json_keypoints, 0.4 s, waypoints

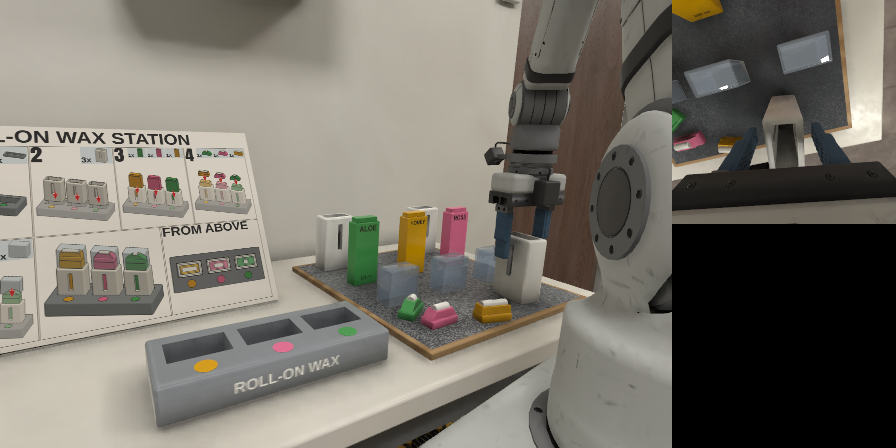R 330 -325 94, 0 0 -100, -27 -96 0, 67. Camera 27 303 261, 76 -61 -21, -62 -78 3
{"arm": {"points": [330.4, -324.9, 214.4, 342.0, -283.2, 94.4, 318.5, -366.5, 94.4]}}

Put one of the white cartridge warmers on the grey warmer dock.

{"arm": {"points": [330.4, -324.9, 214.4, 335.1, -307.5, 94.4, 325.4, -342.2, 94.4]}}
